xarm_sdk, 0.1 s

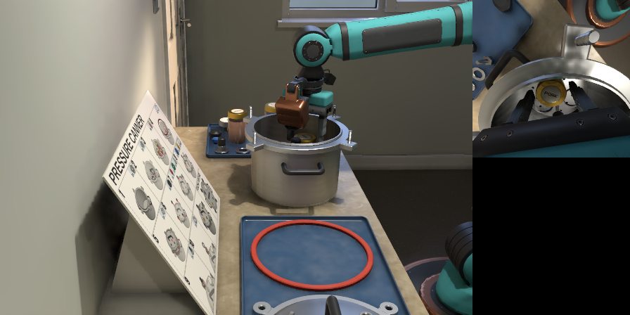R 541 -53 968, 0 0 -100, -80 59 0, 68. Camera 820 1115 1439, -9 -91 -40, -100 9 0
arm.set_servo_cartesian([540.9, -53.1, 967.8, -180.0, -0.1, -126.4])
arm.set_gripper_position(522)

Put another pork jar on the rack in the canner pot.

arm.set_servo_cartesian([541.4, -53.1, 973.1, -179.9, -0.1, -126.4])
